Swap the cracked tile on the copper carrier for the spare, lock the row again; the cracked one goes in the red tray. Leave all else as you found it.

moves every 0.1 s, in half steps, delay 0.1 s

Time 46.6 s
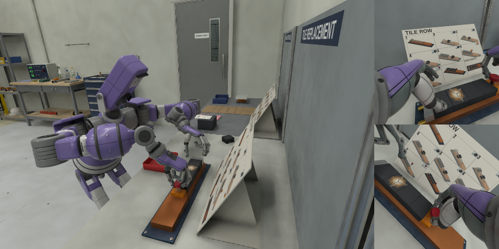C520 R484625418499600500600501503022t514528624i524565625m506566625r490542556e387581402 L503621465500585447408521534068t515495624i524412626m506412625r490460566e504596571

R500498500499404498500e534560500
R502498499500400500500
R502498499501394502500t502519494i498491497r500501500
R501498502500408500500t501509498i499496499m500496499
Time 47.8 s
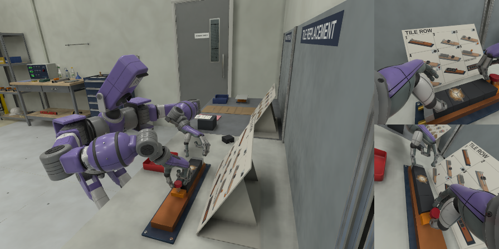C520 R484625418499600500595501531032t515523624i524570625m507571625r490542556e390588402 L503621465500585447408521534068t515495624i524412626m506412625r490460566e504596571

R501500502499598498500r500499505
R501500502499598498500r500499506
R501500502500602500500i499500500r500499505e527456519
R501500502500612500500r500499504
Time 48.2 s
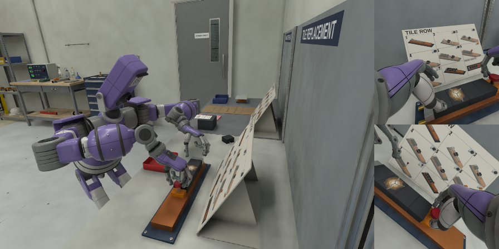C520 R484625419500600500595500469033t515522624i524570625m507571625r490541562e388582402 L503621465500585447408521534068t515495624i524412626m506412625r490460566e504596571

R501498502498614501500
R502500499498616501500e583472549
R502500499498614501500r500500501
R500500500499614503500
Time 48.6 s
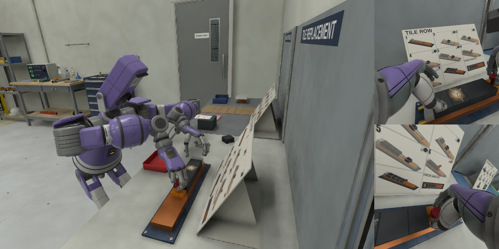C520 R484625418501600501533500405033t515522624i523570625m507571625r490540566e406573413 L503621465500585447408521534068t515495624i524412626m506412625r490460566e504596570

R501500502501616502500e589502568
R501500502501610502500t500502501i500497500m500497500e581492575
R501500502499580503500t500504501i500495500m500495500e556488562
R499498503499548503500t500504500i500495500m500495500e531486543
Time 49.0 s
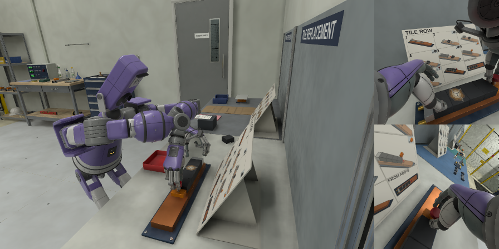C520 R484625418501600500460501408029t515524625i524568626m507569626r490540566e421572426 L503621465500585447408521534068t515495624i524412626m506412625r490460566e504596570

R499500503500510500500t500506500i500500499m500499500
R501500502500474500500t501513497i499493498m499494498r500500499
R500500500500434500500t503527490i498485496m499486494r500500497
R498500501500404500500t505540480i497477492m499479490
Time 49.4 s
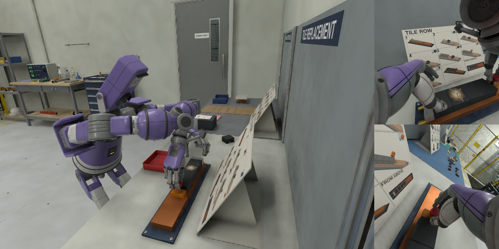C520 R484625418500600500474500403022t515529624i524567625m506567625r490540565e418570425 L503621465500585447408521534068t515495624i524412626m506412625r490460566e504596571

R498498501500390500500t505539480m499479490r500500497
R500498500500388500500t504538481i497477492r500500497
R500498500500388500500t503535484i497478493m500481492r500500497e413514440
R499498498502388499500t501531486i498480493m502483493r500500497
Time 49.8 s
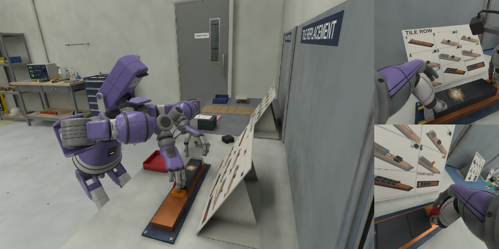C520 R484625419500600500553500415020t516531624i523566626m504566625r490540561e401570411 L503621465500585447408521534068t515495624i524412626m506412625r490460566e504596571

R499500498503390501500t500526490i498484495m502487495r500501497e425526457
R500500500502392499500t499519493i499488496m501490496r500501497
R501500502502398499500t498512497i498492498m500493498
R500500500500404500500t499509497i499494498m500495498r500501498
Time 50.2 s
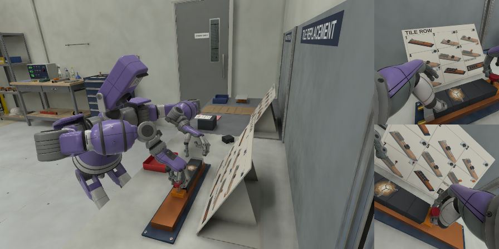C520 R484625418499600500598501478022t514529624i524565625m506566625r490541557e388577403 L503621465500585447408521534068t515495624i524412626m506412625r490460566e504596571

R502500499500406500500t500510497
R501500497500406500500t501514496i499493498m500493498r500501499e522554497
R501500497500404500500t502521493i498490497m500490496r500501500e540556506
R501500497500396500500t504531488i497485495m500485494
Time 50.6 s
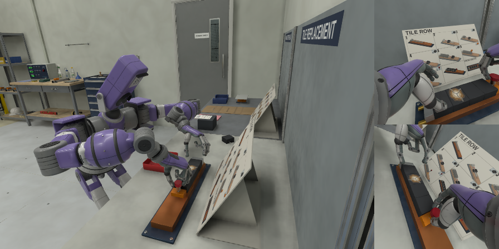C520 R484625418499600500593501538022t514528624i524565625m506566625r490542556e389585402 L503621465500585447408521534068t515495624i524412626m506412625r490460566e504596571

R500502500500398500500t502523493i498489497m500489496
R501502502502422499500t500506499i500497499m500497499
R501500502500454500500t500499500i500501500m500501500
R501500502498478501500t500498500i500502500m500502500
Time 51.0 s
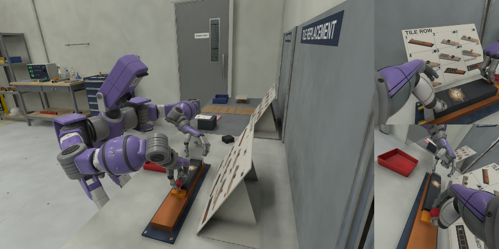C520 R484625418501600501550499586024t514527624i525565625m506567625r490543556e405592408 L503621465500585447408521534068t515495624i524412626m506412625r490460566e504596571

Rt500498500i500502500m500502500
Rt500498500i500503500m500503500
Rt500498500i500503500m500503500
hold
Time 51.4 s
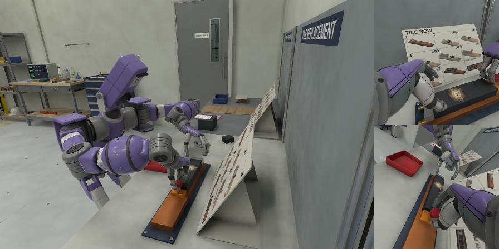C520 R484625418500600500547500588030t514524624i525569625m506570625r490543556e406592409 L503621465500585447408521534068t515495624i524412626m506412625r490460566e504596571

R500500500500504500500t500497500i500503500m500503500r500499501
R500500500500518500500t501491500i500509500m500508500r500498505
R498500501500540500500t501486500i499514500m500513500r500499505
R497500499498566501500r500499506e440492469
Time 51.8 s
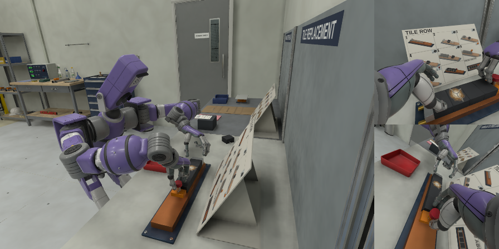C520 R484625418500600500560500580048t514515624i524578625m506579626r490541560e402592407 L503621465500585447408521534068t515495624i524412626m506412625r490460566e504596571

R497500499500584500500r500499505
R498498501500592500500r500499504
R501498502502592499500e451466486
R501500502501592497500
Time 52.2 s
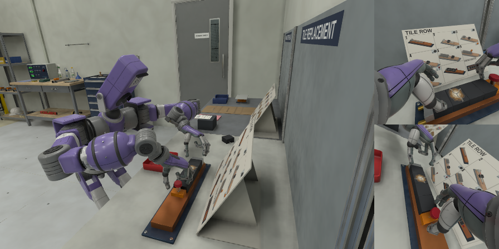C520 R484625418499600499593501536060t515509624i524584625m506584625r490540565e391589402 L503621465500585447408521534068t515495624i524412626m506412625r490460566e504596571

R501502502501580497500
R500504500501554497500
R502508499500530500500 L496506493501500502500
R502512499500526500500 L484516476501500504500
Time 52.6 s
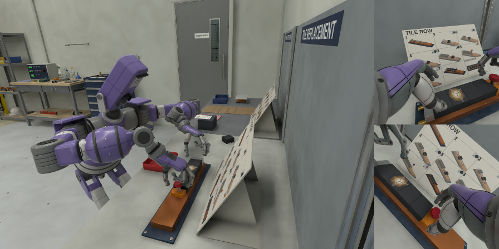C520 R484626418500600500599500486060t515509624i524584625m506584625r490540566e387583402 L503621465499585447408520534068t515495624i524412626m506412625r490460566e504597570

R500518500500528500500e508490504 L473528462501500504500
R500522500501528502500 L471536455501500504500
R502524499500522500500 L480540458
R500534500 L489544466501498502500
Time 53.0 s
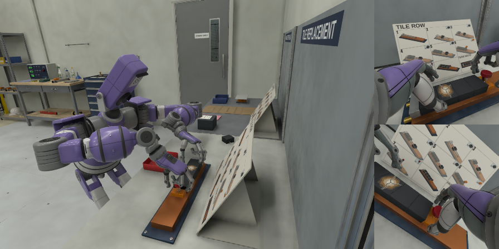C520 R484630418500600500594500467060t515509624i524584625m506584625r490540566e389582403 L497628456497585448408518534068t515495624i524412626m506412625r490460566e506600559

R500530500 L495536477
R500518500 L498518488
hold
hold
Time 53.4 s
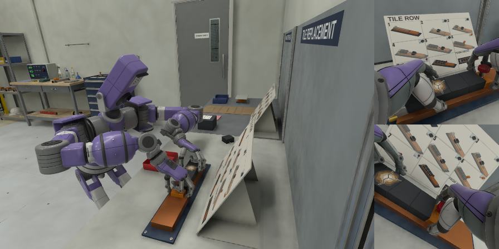C520 R484634418500600500594500466060t515509624i524584625m506584625r490540566e389584402 L497633453497585448407517533068t515495624i524412626m506412625r490460566e507603555

Rt500505500i500495500m500495500 Lt500495500i500503500m500504500
Rt500506500m500490500 Lt500490500i500509500m500510500
Ri500495500m500495500 Lt500489500i500511500m500510500
Rt500504500i500495500m500495500 Lt501489499i500504499m500505499r500500499
Rt500504500i500495500m500500499 Lt502469493i499513498m500513496r500500497
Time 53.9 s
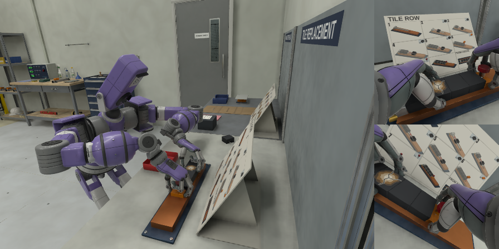C520 R484634418500600500594500466049t515514624i524578625m506578626r490540566e389584402 L497633453497585448407517533054t515488625i524419626m506420625r490460566e507603555

Rt501505500i500498500m500497499 Lt505450482i498523495m499523492
Rt502528494i499488498m500486496r500501498 Lt506446477i498528494m499527491r500500497
Rt505547482i498477494m500476491r500500497 Lt506446477i497530493m499529490r500500497
Rt506553476i497472492m499472489r500500497 Lt505451481i498527495m500526492r500500497
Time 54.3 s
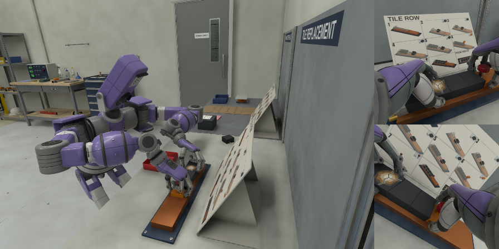C520 R484634418500600500594500466044t515517624i524577625m506576625r490541564e389584402 L497633453497585448407517534050t515484624i524419625m506420625r490460562e507603555

Rt505549479i497474493m499474490r500500497 Lt504458486i498523496m500522494r500500497
Rt505547481i498473493m499473490r500500497 Lt502465490i499518497m500518495r500499497
Rt503540486i499478495m499477493r500500497 Lt501473494i499514498m500514497r500499497
Rt502533490i499482496m499481495r500501497 Lt500482497i500510499m500510498r500499497
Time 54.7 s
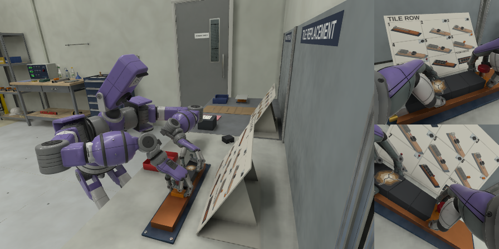C520 R484634418500600500594500466043t515518624i524576625m507576625r490540560e389584402 L497633453497585448407517534050t515485625i524419625m506420625r490459558e507602555

R500498500t501525494i498487498m499486497r500501497 Lt500490499i500505500m500506499
R500494500t501517497i499491499m500490498r500501497 Lt500492499i500504500m500505499r500499499
R500490500t500508499i500495500m500494499 Lt500489499i499505500
R500488500t500505499i500497500m500495499r500501498 Lt500480497i499510499m500510498r500499501
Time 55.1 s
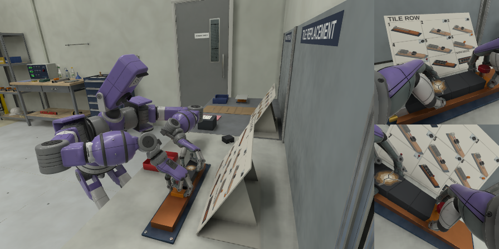C520 R484634418500600500594500466045t515516625i524576625m506576626r490542557e389584402 L497633453497585448407517533053t515487624i524419626m506420625r490458556e507602555

R500488500t500506499r500501500 Lt502466492i499517498m499517496r500500502
R500492500t501512498i499494499m500493498r500501502 Lt504452483i498525495m499524493r500500501
R500494500t502522496i499490498m500489497r500500502 Lt504453484i498524495m499523493
Rt503534491i499484497m500483495 Lt503457486i498522496m500521494r500499499
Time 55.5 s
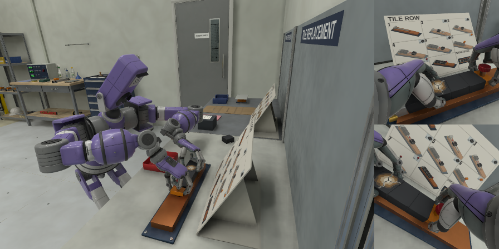C520 R484632418500600500594500466046t515515624i524576626m506576626r490543556e389583403 L497633453497585448407517533050t515486624i524420626m506421625r490458557e507602555

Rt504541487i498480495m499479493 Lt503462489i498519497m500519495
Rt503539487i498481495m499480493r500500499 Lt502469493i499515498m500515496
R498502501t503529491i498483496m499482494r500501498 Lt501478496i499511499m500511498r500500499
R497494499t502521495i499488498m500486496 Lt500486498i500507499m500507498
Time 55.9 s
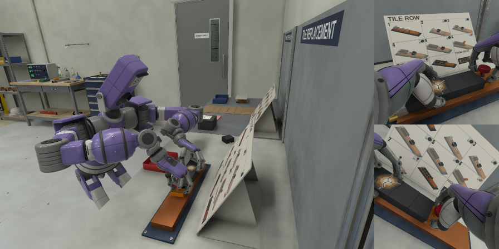C520 R484631418500600500594500466036t515523624i523573625m506574625r490542557e389583403 L497633453497585448407517534051t515486625i524419626m506421625r490457556e507602555

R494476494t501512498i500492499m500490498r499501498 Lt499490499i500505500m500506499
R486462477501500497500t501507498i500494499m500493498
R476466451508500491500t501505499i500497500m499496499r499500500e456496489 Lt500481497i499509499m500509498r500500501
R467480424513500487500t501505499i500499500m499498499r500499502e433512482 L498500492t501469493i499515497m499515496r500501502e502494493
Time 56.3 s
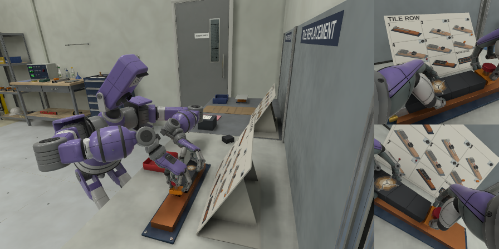C520 R483627416500600500594500466036t515521624i524572625m507572625r489544555e387582402 L497633453497585448407517533052t515487625i524419626m506420626r490457556e507602555

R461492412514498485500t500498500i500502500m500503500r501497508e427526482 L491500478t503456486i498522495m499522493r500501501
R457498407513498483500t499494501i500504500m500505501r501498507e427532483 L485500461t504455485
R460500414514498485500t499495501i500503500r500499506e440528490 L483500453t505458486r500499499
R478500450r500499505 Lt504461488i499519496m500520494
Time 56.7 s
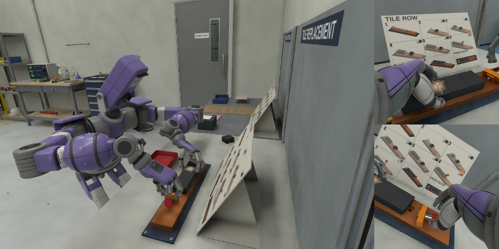C520 R476624399511599510594493467035t515522624i524573625m506572625r490541561e373586399 L495633450497585448407517533050t514485624i523420625m506421625r490458557e507602550

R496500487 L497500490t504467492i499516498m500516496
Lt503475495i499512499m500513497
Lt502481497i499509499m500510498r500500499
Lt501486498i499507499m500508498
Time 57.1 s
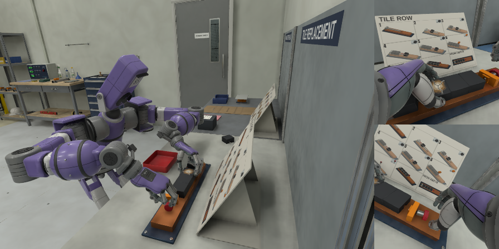C520 R473624393514598513594491467039t515519625i524574625m506574625r490540566e369588398 L494633446497585448407517534051t515486624i524419625m506420625r490457556e507602546

R500500500504500499500t500495500i500505500m500505500 L500500500500500500500t501490499i500505500m500506499
R501500502510498499500t500490500i500511500m500511500 Lt501484498i500507499m500508498r500500501
R501502502520496496500t500489500i500511500m500511500 Lt502475496i499512499m500513497
R503502503528494495500 Lt503462490i498519497m500519495r500501501
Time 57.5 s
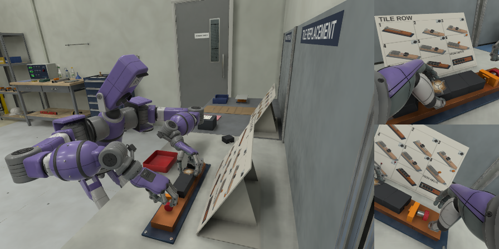C520 R473624393515597517594491467050t515515625i524579625m506579626r490540566e369588398 L494633446496586448407517534052t515487624i524419625m506420625r490457555e507602546

R503502503532496494500 Lt504457486i498522496m499522493
R506502504534496493500 Lt504458487
R504502505534494493500 Lt504460488i499520496m499520494r500499499
R504502505534494493500 Lt503464490i499518497m500518495
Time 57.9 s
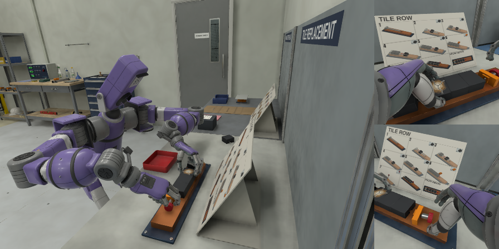C520 R474624395518589541595495470063t515508625i524586625m506586626r490540566e371594398 L494633446496586448407516534050t515485624i523420625m506421625r490458556e507602546

R504504505535494493500 Lt502471493i499515498m500515496
R504506507536494495500 Lt502478496i499511499m500511497
R506504506534494495500 Lt501483497i500508499m500509498
R504504505534494493500 Lt501486498i500507499m500507498
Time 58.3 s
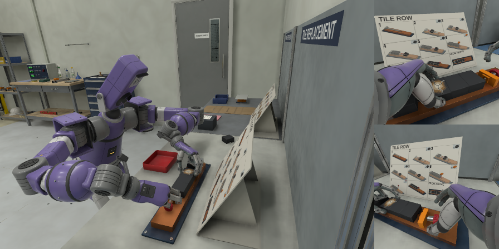C520 R475624398519575563596498473063t515508625i524586625m506586626r490540566e374600398 L494633446496586448407516534051t515486624i523419625m506420625r490456556e507602546

R504506505534494493500e518520503
R504506505532496494500 Lt501479497i499510499m500511498
R504504507528496495500 Lt502468493i499516498m500516496r500501501
R504502505522496497500 Lt504458487i498521496m499521494
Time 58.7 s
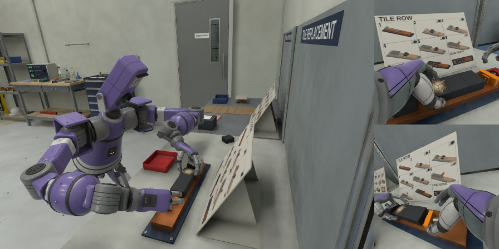C520 R476624399520557580597499476063t515508625i524586625m506586626r490540566e377605399 L494633446496586448407517534051t515486624i524419625m506420625r490457556e507602546

R503502503514498498500
Lt504460488
Lt503463490i499519497m500519495r500499499
Lt502468492i499516498m500516496
